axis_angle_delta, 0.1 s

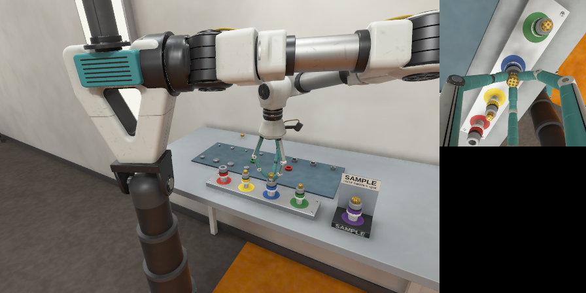R 217 -342 103, -1 0 -100, -91 41 1, 17, tips 0 -15 199, 13 8 199, -13 8 199. Base. Camera -524 -319 561, 89 18 -42, 16 -98 -8

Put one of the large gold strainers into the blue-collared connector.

position: 0.0 0.0 -0.6; gripper: 0.2; thumb: 0.0 0.7 -0.2; index: -0.8 -0.6 -0.3; middle: 0.9 -0.5 -0.3
